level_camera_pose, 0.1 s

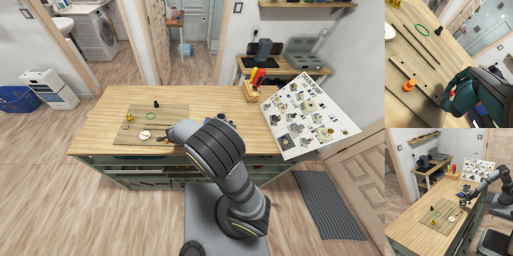R -80 627 422, 1 100 5, 2 -5 100, 0, tips 15 29 90, 16 45 92, 6 37 58. Base. Head 0 53. Camera 675, 0 80 60, 100 0 0
R480657355501600505502495600000t500500500i500500500m500500500 B500500500 E500500

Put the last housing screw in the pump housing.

R484652361499600501500499600000t500502499i500498499 E501500
